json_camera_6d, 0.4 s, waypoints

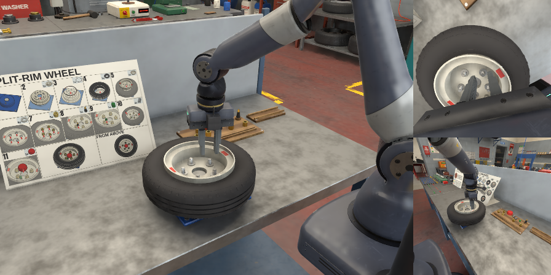R 7 30 911, -2 88 48, 98 -8 20, 27. Base. Camera 573, 2 -88 -48
{"arm": {"position": [0.007, 0.030, 0.911], "rotation": [-0.212, -0.470, 0.857, 0.977, -0.084, 0.196], "gripper": 0.027}, "base": [0.000, 0.000, 0.000]}

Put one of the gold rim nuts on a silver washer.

{"arm": {"position": [-0.002, -0.021, 0.965], "rotation": [-0.643, -0.376, 0.667, 0.766, -0.294, 0.572], "gripper": 0.027}, "base": [0.000, 0.000, 0.000]}
